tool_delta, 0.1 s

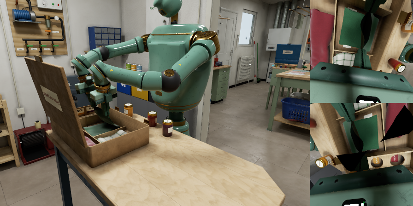R -305 309 954, 22 98 -3, -72 14 -68, 2. L -226 324 882, 0 97 23, 72 -16 68, 2. Base. Camera 438, 0 30 95, 100 -1 0

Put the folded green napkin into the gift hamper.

R499511509501500500499 L499488507496500499499
